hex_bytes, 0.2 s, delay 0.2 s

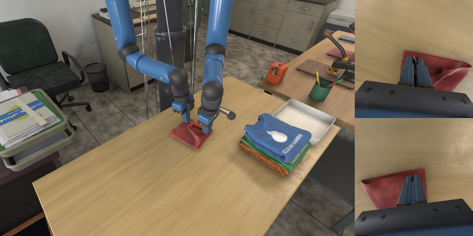R 45 625 695, 17 98 2, 58 -12 81, 3. L 132 628 631, 3 99 13, -59 12 -80, 9. Base. Camera 650, 0 66 75, 100 0 0

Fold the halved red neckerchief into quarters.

7F6807804800800800CF37FA7F6805800800800F1D800800800
